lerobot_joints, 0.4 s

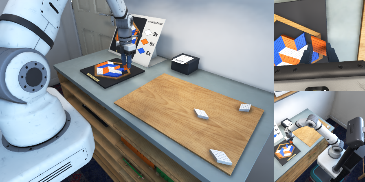R joints -27 45 96 0 40 28, 571 257 75, -1 0 -100, -2 -100 0, 33. Torso joints 530. Base. Camera 35 -431 466, 55 63 -54, 74 -67 -2
{"j1.pos": -26.7, "j2.pos": 44.5, "j3.pos": 95.8, "j4.pos": 0.0, "j5.pos": 40.2, "j6.pos": 28.2, "grip.pos": 30, "t1.pos": 530.0, "forward.pos": 0.0, "left.pos": 0.0, "turn_left.pos": 0.0}

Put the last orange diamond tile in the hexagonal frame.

{"j1.pos": -28.9, "j2.pos": 47.3, "j3.pos": 93.5, "j4.pos": -0.1, "j5.pos": 39.1, "j6.pos": 29.9, "grip.pos": 28, "t1.pos": 530.0, "forward.pos": 0.0, "left.pos": 0.0, "turn_left.pos": 0.0}
